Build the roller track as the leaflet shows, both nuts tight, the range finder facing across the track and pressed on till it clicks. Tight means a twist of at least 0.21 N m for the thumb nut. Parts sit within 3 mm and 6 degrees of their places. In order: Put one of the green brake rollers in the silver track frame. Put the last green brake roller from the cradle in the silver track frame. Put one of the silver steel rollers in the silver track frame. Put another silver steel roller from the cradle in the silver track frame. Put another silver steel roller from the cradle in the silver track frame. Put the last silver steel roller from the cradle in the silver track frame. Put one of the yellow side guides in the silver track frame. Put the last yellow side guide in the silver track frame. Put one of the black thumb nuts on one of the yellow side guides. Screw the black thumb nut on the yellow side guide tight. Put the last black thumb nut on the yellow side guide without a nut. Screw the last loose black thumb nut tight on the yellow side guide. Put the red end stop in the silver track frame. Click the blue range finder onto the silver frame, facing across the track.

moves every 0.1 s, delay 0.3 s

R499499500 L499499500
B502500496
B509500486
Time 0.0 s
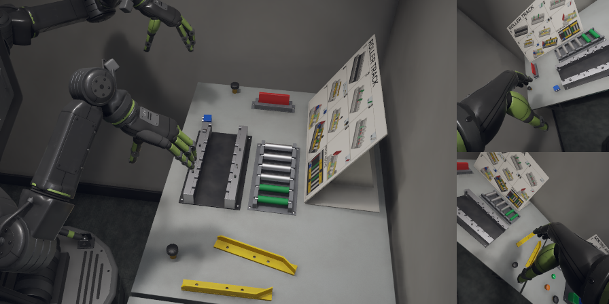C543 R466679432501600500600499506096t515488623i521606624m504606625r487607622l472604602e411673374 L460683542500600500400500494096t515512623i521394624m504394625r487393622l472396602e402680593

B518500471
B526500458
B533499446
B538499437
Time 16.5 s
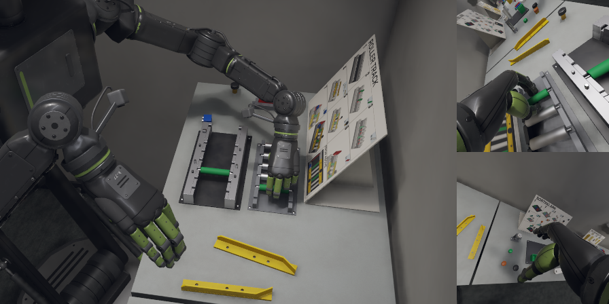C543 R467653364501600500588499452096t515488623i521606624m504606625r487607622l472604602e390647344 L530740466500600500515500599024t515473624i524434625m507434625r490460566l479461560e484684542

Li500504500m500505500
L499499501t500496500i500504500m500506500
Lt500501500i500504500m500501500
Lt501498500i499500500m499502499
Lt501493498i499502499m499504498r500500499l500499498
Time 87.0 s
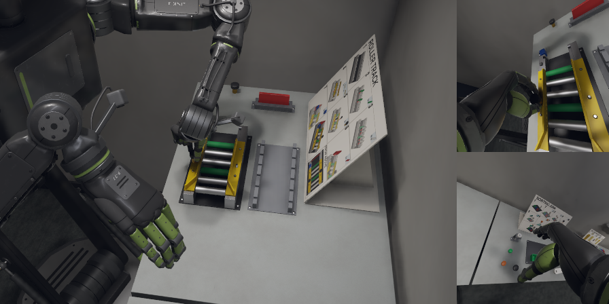C543 R467653364501600500588499452096t515488623i521606624m504606625r487607622l472604602e390647344 L479727484500600500525500403020t515471625i524437625m507435625r490457556l478458551e500648523

L499499501499486500500t500501500i500499500m500499500
L499498500500474500500t500503500i500497500m500497500e499501512
L499498500500462499500t500505500i500495500m500495500
L500498501500454499500t500507500i499492500m500493500r500502503l501502502e496502526
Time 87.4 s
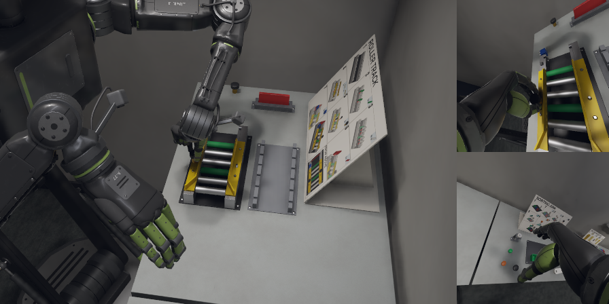C543 R467653364501600500588499452096t515488623i521606624m504606625r487607622l472604602e390647344 L479726484499600500530500405021t515472625i524436625m507435625r490457556l478458551e500648523

L500499502500452500500t500505500m500496500r500501503l501502503
L500499501500451500500t500502500i500497500r500502506l501502506
L499499501500451500500r500501504e489502537
L499500502500451500500i500501500
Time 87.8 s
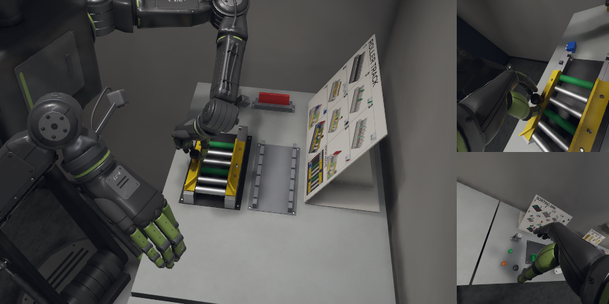C543 R467653364501600500588499452096t515488623i521606624m504606625r487607622l472604602e390647344 L479726484500600500578500438034t515478625i524429625m507428625r490458558l478460552e499649531

L499500502500451500500m499500500r500500502l500500502e483498541
L499499501500451500500r500500502l500500502
L499499501500451500500
L498499501500451500500r500500502l500500501
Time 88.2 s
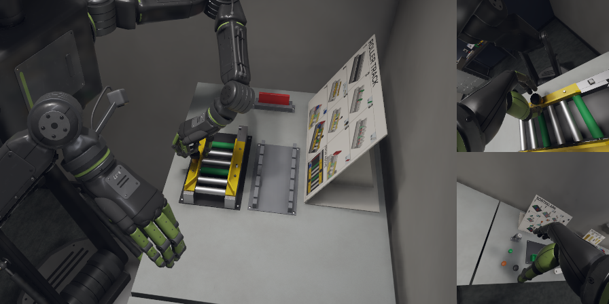C543 R467653364501600500588499452096t515488623i521606624m504606625r487607622l472604602e390647344 L479726484500600500600500507036t515479625i524428625m507428625r490459562l479461557e494650547

L498499501500451499500e474495535
L498500500500453499500r500501501
L498499500499459499500
L498499500499465500500
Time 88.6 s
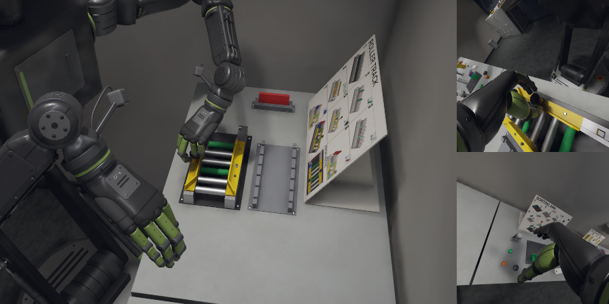C543 R467653364501600500588499452096t515488623i521606624m504606625r487607622l472604602e390647344 L479726484499600501568500573036t515479625i524428625m506427625r490459565l479461559e484649565

L498499500500468500500
L497499500500469500500
L498499499500470500500e490506508
L499498499500479500500
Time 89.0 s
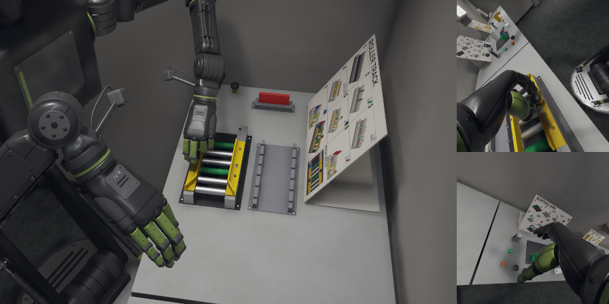C543 R467653364501600500588499452096t515488623i521606624m504606625r487607622l472604602e390647344 L479726484500600500515500599036t515479625i524428625m506427625r490460566l479461559e475647575

hold
hold
hold
Lt500495500i500503500m500503500
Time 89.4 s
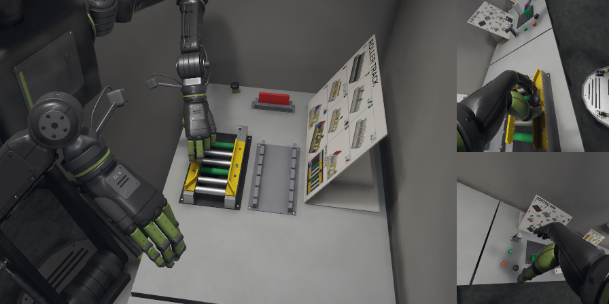C543 R467653364501600500588499452096t515488623i521606624m504606625r487607622l472604602e390647344 L478726484499600500480500598036t515479625i524428625m506427625r490460566l479461559e471649578

Lt500494500i500504500m500505500
Lt500494500i500505500
Lt500494500i500505500m500505500
Lt500495500i500505500m500505500
Lt500500499i500505500m500505500
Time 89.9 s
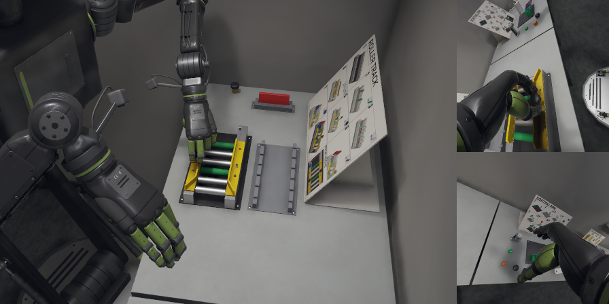C543 R468653364501600500588499452096t515488623i521606624m504606625r487607622l472604602e390647344 L478726484500600500480500598030t515475625i524431625m506430625r490460566l479461559e471649579

Lt500497499i500501500m500501499
L500500501500510500500t501491498i499502499m500503498r500500499l500500499
L500500502500522500500t501485496i499504498m500505497r500500497l501500497
L501500501500528500500t501484496i499507498m500507498
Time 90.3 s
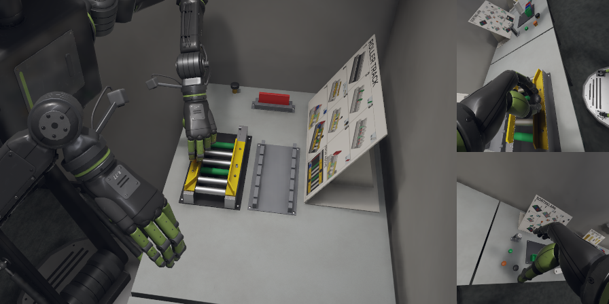C543 R468653364501600500588499452096t515488623i521606624m504606625r487607622l472604602e390647344 L478726484500600500480500598023t515473625i524436626m506434626r490460566l479461559e471649579

L501500501500531500500t500486496r500500497l501499497
L500499500499532500500i499508498r500500497l501499498
L500499500499536500500t499487496m500508497l500500498
L500499500499543499500r500500497l500500498
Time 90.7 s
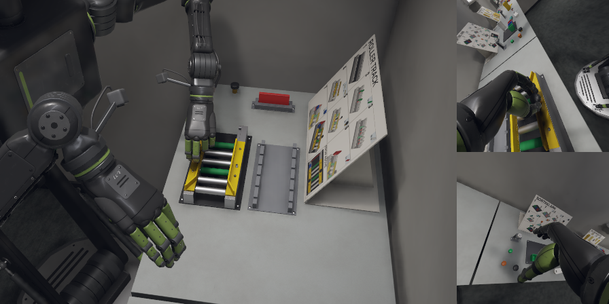C543 R467653364501600500588499452096t515488623i521606624m504606625r487607622l472604602e390647344 L479726485499600500512500599020t516469624i524435625m506434625r490460563l479461557e473649577

L500499500499548499500
L500499499500550500500r500499497l500499498
L500499499500550500500e527507459
L500499499500550500500
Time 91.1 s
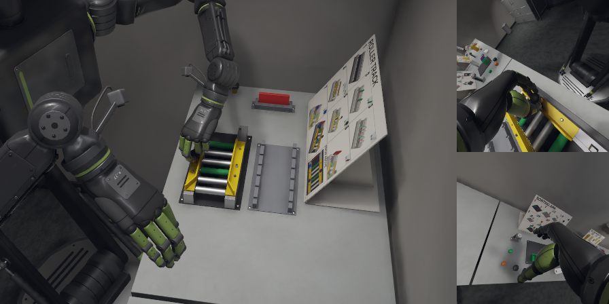C543 R468653364501600500588499452096t515488623i521606624m504606625r487607622l472604602e390647344 L479726485500600499565500576020t516469624i524435625m506434625r491460560l479460554e479650570

L500499500500550499500r499499499l500499499e522502457
L500499499500550499500
L499499499500550499500
L499499500500550499500r500499499l500499499e512501460
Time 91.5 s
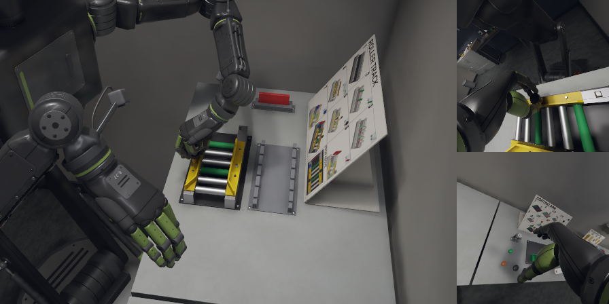C543 R468653364501600500588499452096t515488623i521606624m504606625r487607622l472604602e390647344 L479726484499600499599501512020t516470624i524435625m506434625r491459557l479459552e490653555

L499499500500550499500
L499499500500550499500e508496465
L499499500500546499500
L499499500500539499500
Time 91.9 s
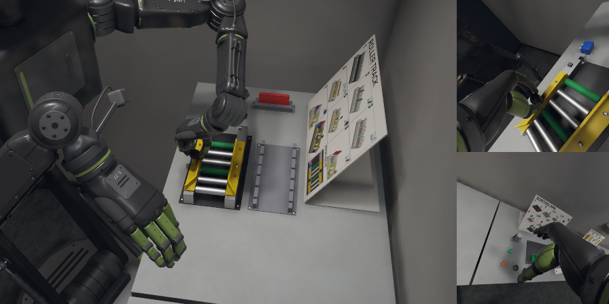C543 R468653364501600500588499452096t515488623i521606624m504606625r487607622l472604602e390647344 L479726484499600499581500441020t516470624i524435625m506434625r490458556l478458551e497654538

L499499500500527499500
hold
L499499501500503499500
hold
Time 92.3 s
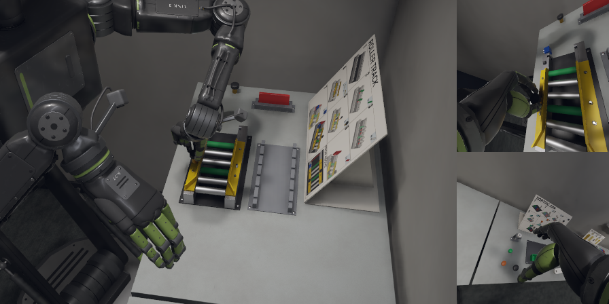C543 R467653364501600500588499452096t515488623i521606624m504606625r487607622l472604602e390647344 L479726483499600499531499405020t516470624i524435625m506434625r490458556l478458551e500653526

hold
hold
hold
hold
L500499502
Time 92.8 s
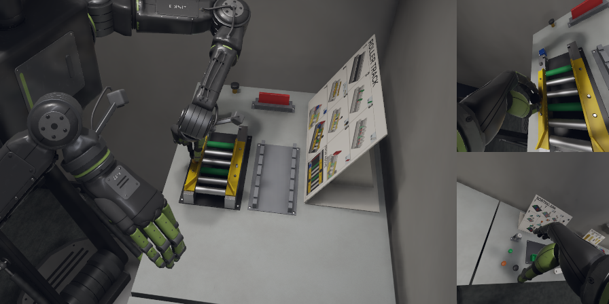C543 R467653364501600500588499452096t515488623i521606624m504606625r487607622l472604602e390647344 L479726483500600499525499403020t516470624i524435625m506434625r490458556l478458551e500653525

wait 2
L499499501500499500500t499489497i499505498m500505498r500499500
L500499501500496500500t500496499i500502499m500502499
L500499501500486500500t500501500i500499500m500499500r500501500
L500499502500475500500t500503500i500497500m500497500r500501500
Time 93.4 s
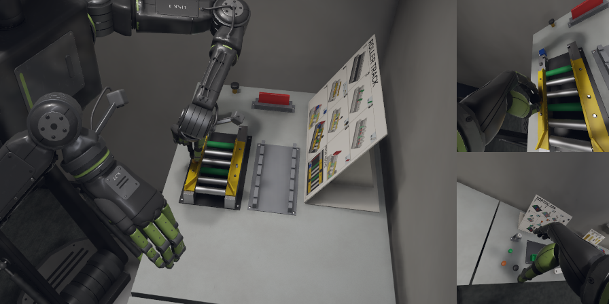C543 R467653364501600500588499452096t515488623i521606624m504606625r487607622l472604602e390647344 L479726484500600499525499403020t515470624i524436625m506435625r490458556l478458551e500653525

L500499502500463500500t501505500i500495500m500495500e497501518
L500499501500455500500t501507500i500493500m500494500r500501504l500502503
L500499501500452500500i500495500m500497500l501503505
L499500502500451501500t500503500r500501507l500501503e491501534
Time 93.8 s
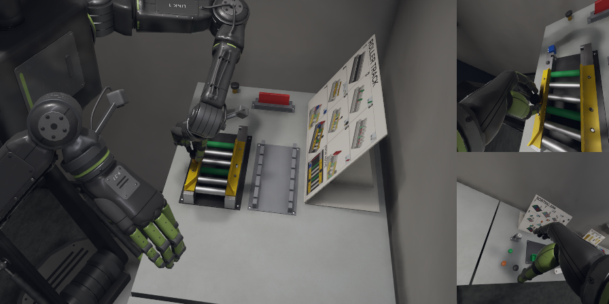C543 R467653364501600500588499452096t515488623i521606624m504606625r487607622l472604602e390647344 L479726484500600499551500414025t514473624i524434625m506432625r490458556l478458551e499653528

L499499502500451500500l501502503
L499499502500451500500r500500504l501501503
L499499501500451500500
L498499501500451500500r500500502l500500502e480495540
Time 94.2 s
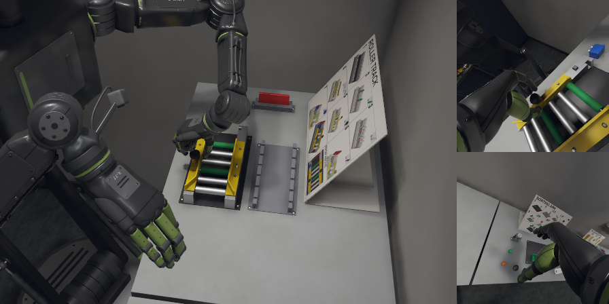C543 R467653364501600500588499452096t515488623i521606624m504606625r487607622l472604602e390647344 L479726484500600500595500470036t515479624i524428625m506428625r490460562l478460555e496654540

L498499501500451500500
L499499501499451500500t500499500l500500502
L498499501499451499500
L498499501500452499500
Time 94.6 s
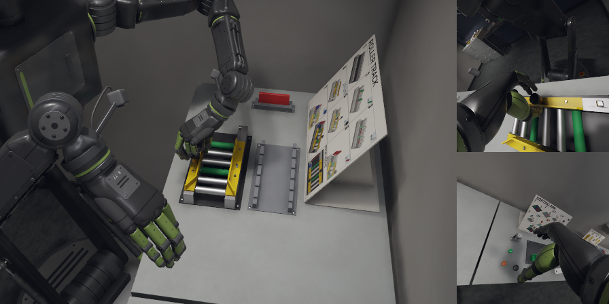C543 R467653364501600500588499452096t515488623i521606624m504606625r487607622l472604602e390647344 L479726485500600501590500543036t515479624i524428625m506428625r490460565l479461558e489653558

L498499500500459500500
L498499499500465500500
L498499499500468500500
L497499500500469500500
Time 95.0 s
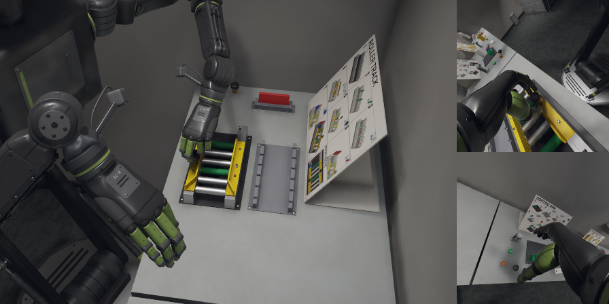C543 R467653365501600500588499452096t515488623i521606624m504606625r487607622l472604602e390647344 L479726485500600500539500592035t515478624i524428625m506428625r490460566l479461560e477650573

L497499500500470500500
L499499499499479500500
hold
L500499500
